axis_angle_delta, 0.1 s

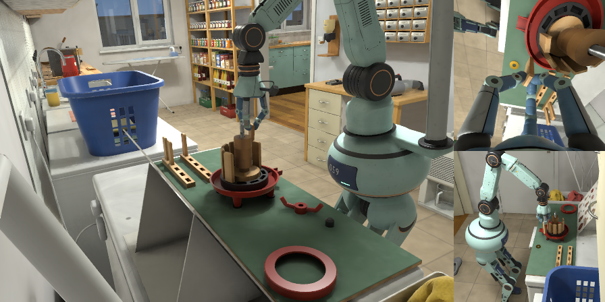R 387 -22 184, 1 -1 -100, 99 -15 1, 4, tips 0 -13 146, 7 7 143, -4 7 143. Base. Camera 809 881 473, -33 -88 -34, -93 37 -6

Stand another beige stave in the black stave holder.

position: -2.4 6.0 1.5; rotation: 0.19 0.20 -0.96 3.6; gripper: 1.5; thumb: 0.0 2.3 -1.5; index: -2.1 -1.5 -1.7; middle: 2.1 -1.6 -1.9
base: 0.0 0.0 0.0
